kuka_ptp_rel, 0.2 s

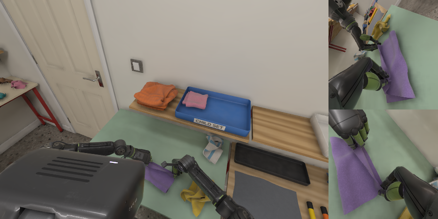R joints 47 25 -69 92 44 -67 37, 455 -27 30, -27 2 -96, 86 45 -24, 0, tips 14 36 125, 17 51 125, 4 47 125, -13 47 122, -28 49 109. L joints 50 52 -80 101 76 -32 -48, 455 152 36, 31 0 -95, -12 99 -4, 0, tips 14 -39 125, 24 -50 126, 3 -52 126, -13 -47 122, -28 -49 109. Torso joints 449. Base. Camera 28 -136 923, 69 28 -67, 37 -93 0

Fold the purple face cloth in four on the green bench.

R: PTP_REL {A1 0.29, A2 -0.57, A3 0.15, A4 -1.86, A5 0.49, A6 0.69, A7 -1.15}
L: PTP_REL {A1 -0.55, A2 0.56, A3 0.15, A4 0.71, A5 -0.96, A6 0.82, A7 0.93}
